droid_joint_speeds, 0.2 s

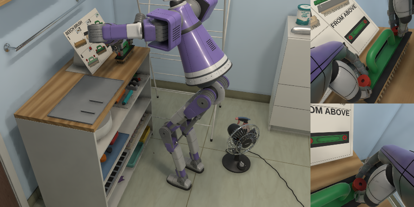R joints 52 17 -32 112 -2 -102 68, 531 -127 69, 10 14 -98, 81 -58 0, 19, tips 14 30 124, 24 65 125, 7 63 124, -10 42 58. L joints 116 38 -115 115 40 -46 85, 488 30 68, -6 -17 -98, -94 34 0, 20, tips 16 -30 124, 23 -65 125, 6 -65 125, -10 -42 57. Torso joints 425. Base. Camera -819 1501 1081, 47 -66 -59, -83 -56 -3

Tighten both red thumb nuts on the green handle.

[-0.01, 0.00, 0.01, -0.01, 0.00, 0.02, 0.01, 0.95, -0.005, -0.031, 0.011, 0.002, 0.016, 0.005, 0.001, 0.013, 0.004, 0.000, 0.000, 0.000, 0.00, -0.02, 0.00, -0.02, 0.01, 0.01, -0.02, 0.95, 0.000, 0.030, 0.006, 0.001, -0.015, 0.000, 0.000, -0.010, 0.000, 0.000, -0.005, -0.004, 0.000, 0.000, 0.000, 0.00]
